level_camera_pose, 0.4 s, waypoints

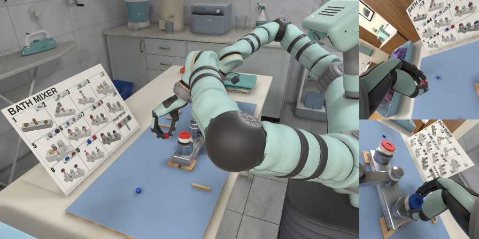R 76 460 895, 0 100 0, -99 0 -12, 34, tips 12 15 105, 20 62 105, 5 62 105. L -47 389 607, 0 100 0, 96 0 28, 9, tips 13 -28 104, 20 -50 105, 5 -50 105. Base. Camera 587, -1 50 87, 100 3 0
R519615474500600500401500488034t500500500i500500500m500500500 L488597402500600500596500528009t500500500i500500500m500500500 B500500500

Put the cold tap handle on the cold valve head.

R519616474500600500401500489020t501517497i499492498m500493498 L488597402500600500596500528000t501494499i500502499m500503499 B500500501
